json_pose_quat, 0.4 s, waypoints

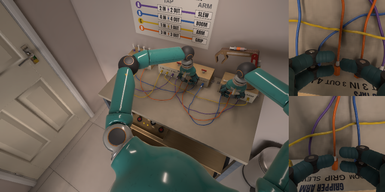R 628 -80 54, 14 5 -99, -4 100 5, 7, tips 0 -12 130, 12 11 130, -12 11 131. L 629 158 53, 9 -9 -99, -1 100 -9, 6, tips 0 13 129, 12 -11 131, -12 -11 130. Base. Camera -33 -37 826, 47 39 -79, 51 -85 -12
{"right": {"position": [0.628, -0.080, 0.054], "rotation": [0.072, -0.020, 0.997, 0.024], "gripper": 0.007, "thumb": [0.000, -0.012, 0.130], "index": [0.012, 0.011, 0.130], "middle": [-0.012, 0.011, 0.131]}, "left": {"position": [0.629, 0.158, 0.053], "rotation": [0.047, -0.010, 0.998, -0.044], "gripper": 0.006, "thumb": [0.000, 0.013, 0.129], "index": [0.012, -0.011, 0.131], "middle": [-0.012, -0.011, 0.130]}, "base": [0.000, 0.000, 0.000]}

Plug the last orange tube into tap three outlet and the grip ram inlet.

{"right": {"position": [0.547, -0.079, 0.094], "rotation": [0.029, -0.009, 1.000, 0.005], "thumb": [0.000, -0.013, 0.130], "index": [0.012, 0.012, 0.131], "middle": [-0.012, 0.011, 0.130]}, "left": {"position": [0.549, 0.159, 0.092], "rotation": [0.024, 0.006, 1.000, -0.006], "thumb": [0.000, 0.012, 0.130], "middle": [-0.012, -0.011, 0.131]}}
